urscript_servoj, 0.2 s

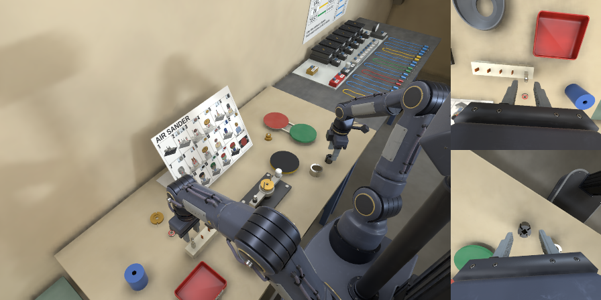R joints 27 5 -14 115 -19 48 -64, 290 -442 62, 0 0 -100, -57 82 0, 55. L joints -16 24 -15 95 -16 63 9, 468 224 120, 0 0 -100, 1 100 0, 33. Torso joints 480. Base. Camera 89 508 969, 44 -54 -72, -77 -63 -1
servoj([0.4633, 0.0849, -0.2425, 2.0131, -0.3276, 0.8445, -1.1153]) # right
rq_move(128) # right
servoj([-0.2874, 0.4176, -0.2694, 1.6628, -0.2714, 1.1036, 0.1603]) # left
rq_move(178) # left
set_torso([0.480])
set_base([0.000, 0.000, 0.0000])

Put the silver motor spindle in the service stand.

rq_move(129) # right
servoj([-0.2790, 0.4341, -0.2717, 1.6847, -0.2720, 1.0642, 0.1657]) # left
set_base([0.000, 0.000, -0.0001])
